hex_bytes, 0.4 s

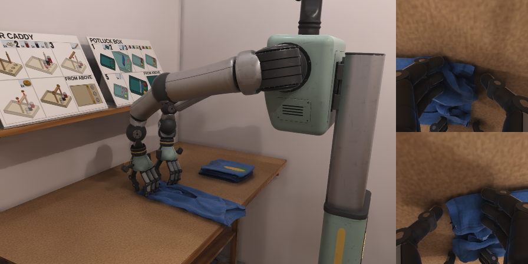R -117 543 1442, 0 99 -13, 81 -8 -58, 55, tips 0 -37 144, 23 35 147, 0 35 147, -23 35 146. L -193 543 1330, 12 99 3, -80 7 60, 53, tips 0 36 145, 23 -34 146, 0 -34 146, -23 -34 146. Base. Camera 1363, 1 22 97, 100 -4 0

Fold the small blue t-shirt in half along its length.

7FA82F8017D47FE80EC3E8008647F28007A97FC8007AA7FC8007A87FC8017D58038207ED7FEBC78007FB80880082B80780082C807800831807800800800
